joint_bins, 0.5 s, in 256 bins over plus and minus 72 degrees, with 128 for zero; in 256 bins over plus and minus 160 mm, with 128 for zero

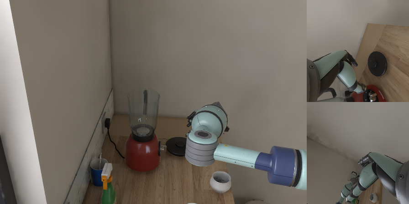R joints 42 24 0 129 -91 71 -89, 421 -81 1398, -30 95 8, 95 31 -8, 96, tips 15 -12 123, 21 106 124, 4 106 125, -13 107 122. L joints 88 80 -94 102 40 -61 20, 556 572 1086, 3 61 -79, -100 8 2, 45, tips 15 -6 124, 15 -88 125, 6 -44 74, -10 -40 67. Torso joints 508. Camera -649 676 1876, 88 5 -48, 7 -100 3

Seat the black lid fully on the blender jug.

129 128 128 128 128 128 129 255 128 128 128 128 128 128 128 128 128 128 128 128 121 107 118 87 136 160 134 120 128 128 128 128 128 128 128 128 128 128 128 128 125
